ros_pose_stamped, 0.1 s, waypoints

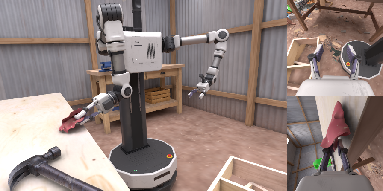R 483 -513 820, 20 -92 -34, -7 33 -94, 14. L 339 252 757, 15 -89 -43, -99 -17 0, 70. Camera 1146 -615 1035, -84 49 -22, 51 86 -6
right_pose: {position: {x: 0.4831, y: -0.5130, z: 0.8205}, orientation: {x: -0.086, y: 0.814, z: -0.571, w: 0.062}}
right_gripper: {position: 0.0137}
left_pose: {position: {x: 0.3394, y: 0.2522, z: 0.7572}, orientation: {x: 0.646, y: -0.544, z: 0.409, w: 0.344}}
left_gripper: {position: 0.0701}

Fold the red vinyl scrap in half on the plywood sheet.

right_pose: {position: {x: 0.4843, y: -0.5127, z: 0.8205}, orientation: {x: -0.085, y: 0.813, z: -0.573, w: 0.057}}
left_pose: {position: {x: 0.3395, y: 0.2523, z: 0.7566}, orientation: {x: 0.643, y: -0.545, z: 0.413, w: 0.346}}
